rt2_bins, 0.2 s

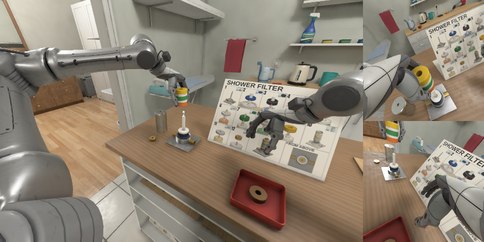R 580 68 1004, -16 20 -97, 77 64 1, 68, tips 12 9 134, 26 92 136, 7 93 136, -11 43 71. L 577 376 1080, 0 -28 -96, -100 0 0, 38, tips 14 -22 134, 26 -76 136, 7 -76 135, -11 -47 60. Head 35 28. Camera 129 54 1281, 72 51 -47, 58 -81 0

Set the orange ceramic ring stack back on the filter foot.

0 128 128 128 128 128 129 89 128 128 128 128 128 128 128 128 128 128 128 128 128 122 122 128 128 128 199 128 128 128 128 128 128 128 128 128 128 128 128 128 128
